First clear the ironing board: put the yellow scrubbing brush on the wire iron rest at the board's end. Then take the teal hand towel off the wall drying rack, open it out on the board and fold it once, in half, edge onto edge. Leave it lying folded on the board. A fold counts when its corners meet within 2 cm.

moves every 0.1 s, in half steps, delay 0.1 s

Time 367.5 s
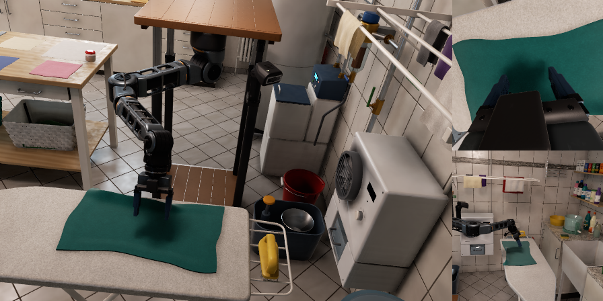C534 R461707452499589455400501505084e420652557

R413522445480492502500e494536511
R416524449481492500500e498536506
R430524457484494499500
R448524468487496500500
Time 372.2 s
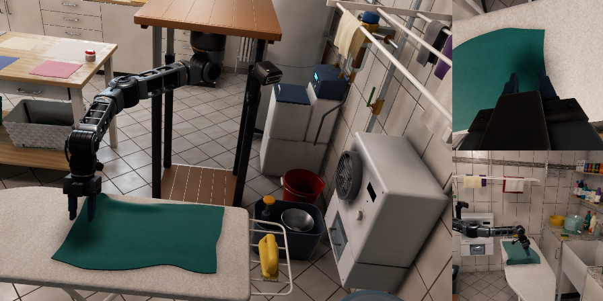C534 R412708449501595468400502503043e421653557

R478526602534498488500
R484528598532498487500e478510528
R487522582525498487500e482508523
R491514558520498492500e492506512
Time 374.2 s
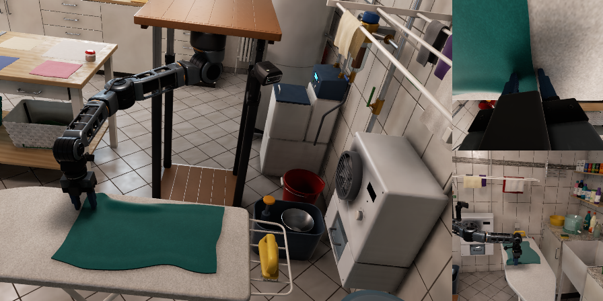C534 R407724475513599501401513498042e417659562

R509502503
R514502503500500500500
R516502503
hold
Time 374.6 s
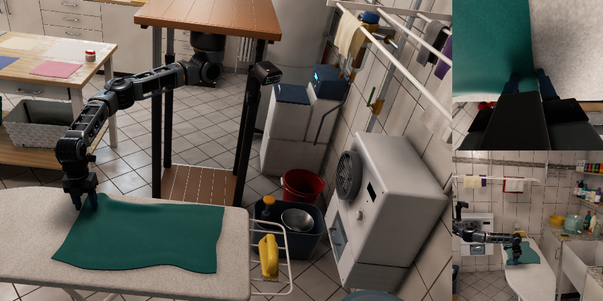C534 R407724475511599500401511498043e416659563

R509502503501500498497
R508500503501500498496
R508500503501498496509
hold
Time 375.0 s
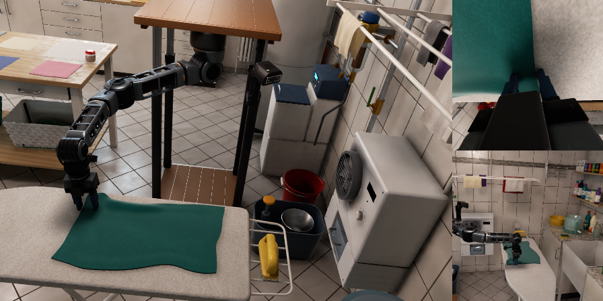C534 R408724475511599500401511498042e416660563

hold
hold
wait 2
R506498502
R508496503499500497500
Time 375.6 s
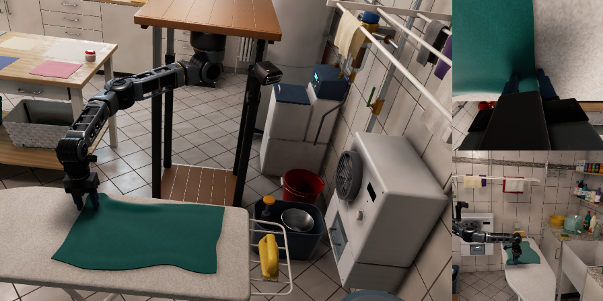C534 R408724475512599500401512498042e416660563

R510490501497500489500
R512482502496502480500
R512476502494502473500
R514474503492502468500e496504505
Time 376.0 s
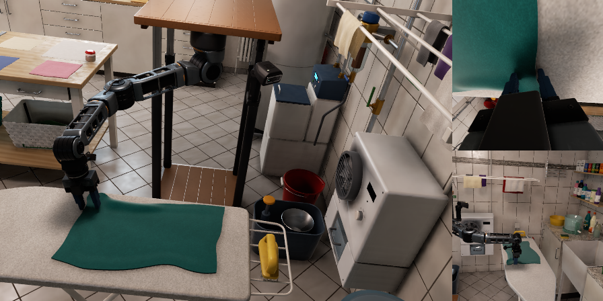C534 R410722475522598498402522498042e416661563

R516476501489504469500
R515478501489504471500
R514488503490504473500
R512496502491504476500
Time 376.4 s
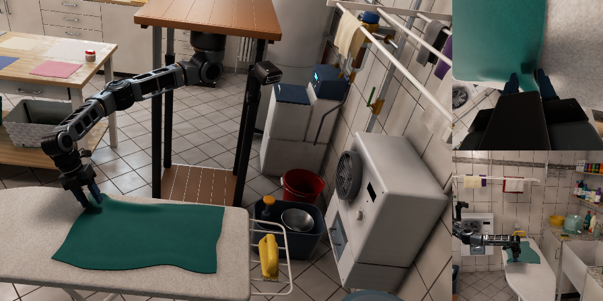C534 R413717475543590490410543498042e414663566

R510502501492506480500
R506502502492506485500
R503500503
hold
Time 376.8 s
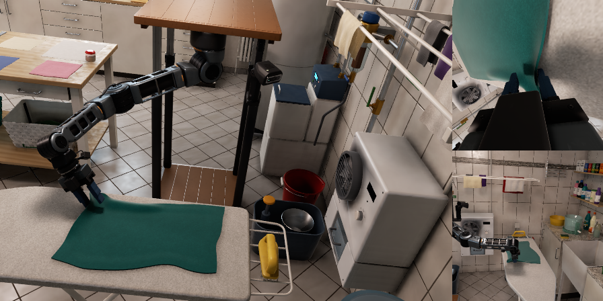C534 R414718475554583484416554499042e413668568

hold
hold
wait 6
R499500502500500500460
R497502501500500500460
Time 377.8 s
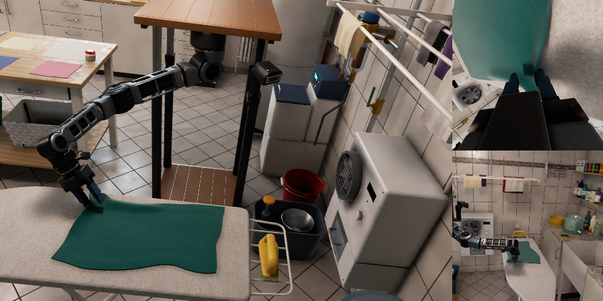C534 R414718475554583484416554499042e413668569

R496504501500500500460
R491506501
R491506503500500500460
R492504504
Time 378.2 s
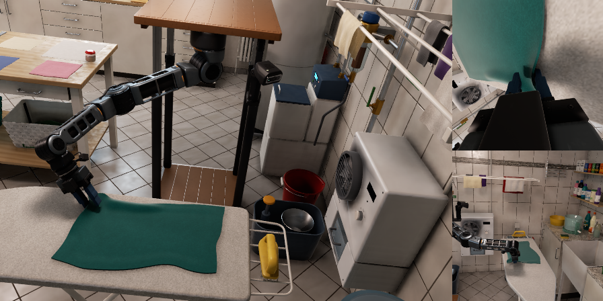C534 R412720475554583484416554499027e414668568

R495500503
R497498501
hold
hold
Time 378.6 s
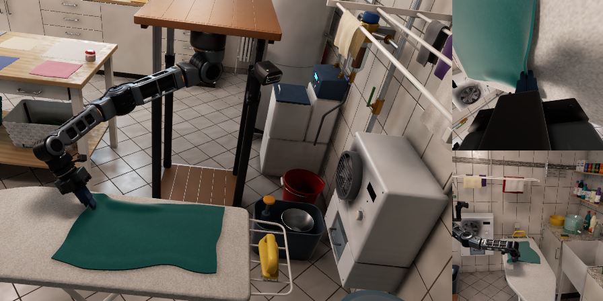C534 R411721475554583484416554499003e415669567

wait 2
R504486501501498509500
R504474501502498520500
R503464503505498529500
R503456503506498534500e484452509
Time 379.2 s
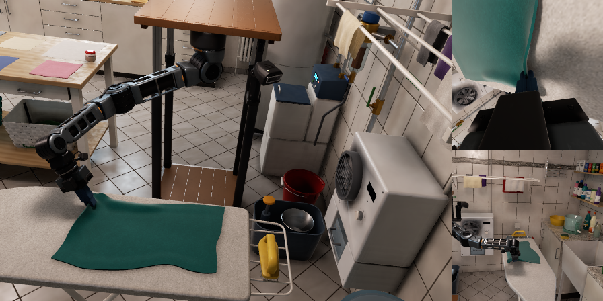C534 R412719474548586485413548498003e413667568

R516442503507498536500e487442506
R530430504509500535500e495434496
R547420503511502531500e503430491
R560414503509502528500
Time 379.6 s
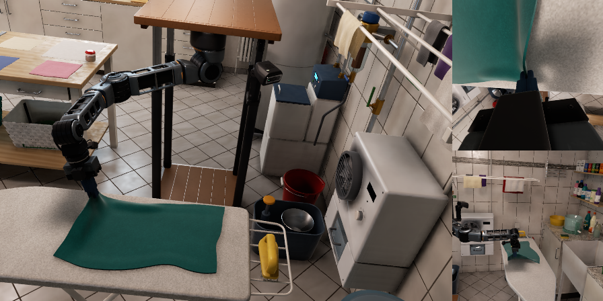C534 R415708475525596490403525500003e411655569

R569416502509502524500
R578424501510502520500
R588438502509502518500e532446468
R599452501506502513500e533454471
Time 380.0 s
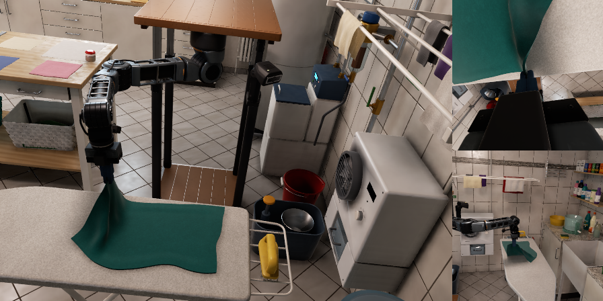C534 R429691475507600497400507503003e414641565

R605468502502502507500
R607484502
R609490501
R609496501502500501500e537492464
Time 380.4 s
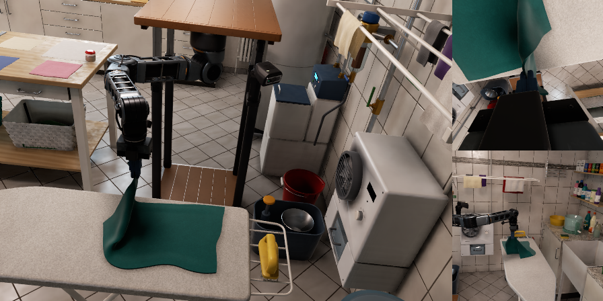C534 R451685475500600499400500504003e420635559

R609504501501502503500e543492460
R608516500501502504500e545502460
R601534500501502504500e548514457
R595546500500502506500e547522461
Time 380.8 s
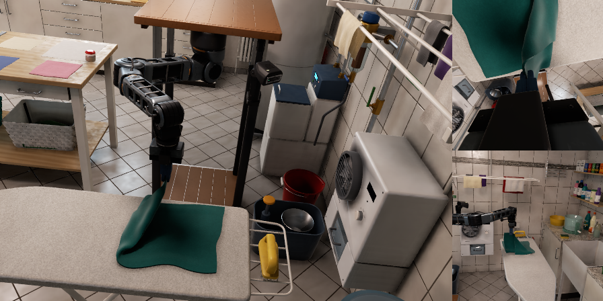C534 R474687475499600500400499505003e429635551

R586558501499502508500e549526462
R582570502499502508500e551530462
R575572502499502510500e552532465
R573572501501502511500e561530463
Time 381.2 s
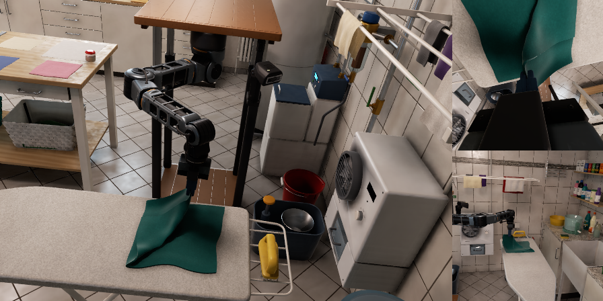C534 R493700475493600501400493507003e440640542

R571566503501502515500
R565556503501502522500
R549538504501502530500
R531520502501500536500
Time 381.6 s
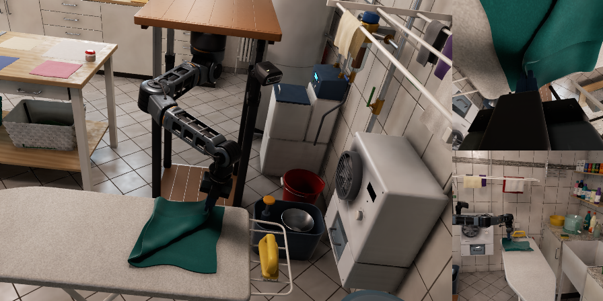C534 R509715475482598502402482508003e455646534

R523506501502500537500
R525506502502500537500
R521504501502500532500
R514500503501500523500e558502490
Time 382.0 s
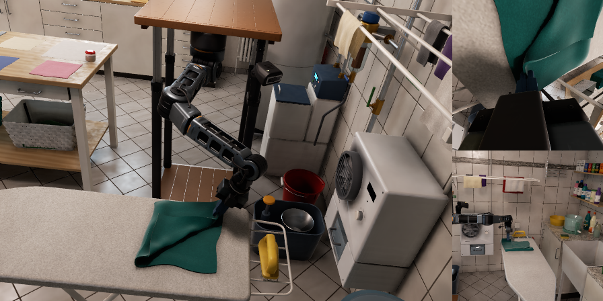C534 R515719474457590504410457508003e473647528

R506498502500500513500
hold
hold
hold
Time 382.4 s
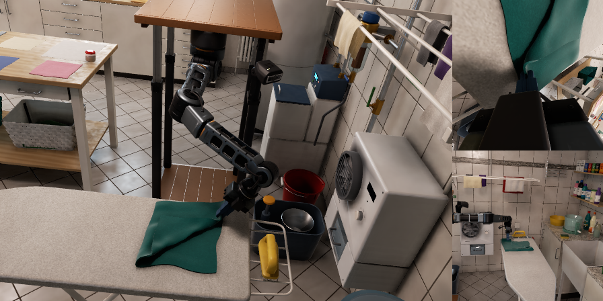C534 R517720474447585504416447508003e481647527

hold
R501496503
R499496502
R499496504
hold
R499496502
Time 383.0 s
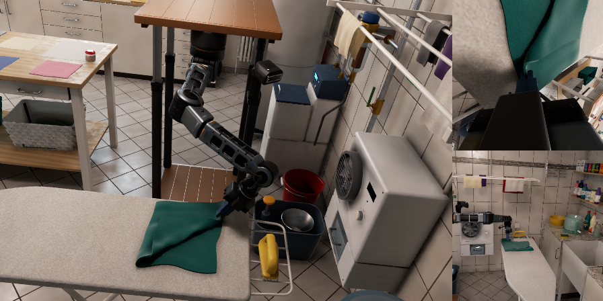C534 R517720475447585504416447508003e481647527

hold
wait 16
R496496505
R493496508500500500513
hold
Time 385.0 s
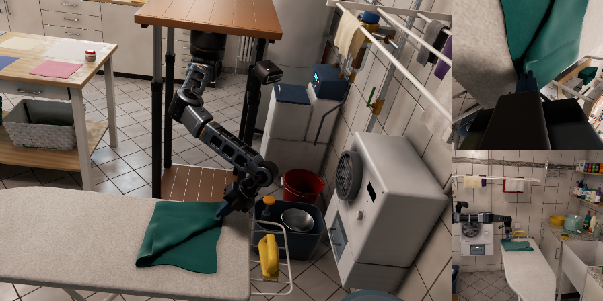C534 R516720475447585504415447508003e480647527

hold
hold
hold
hold
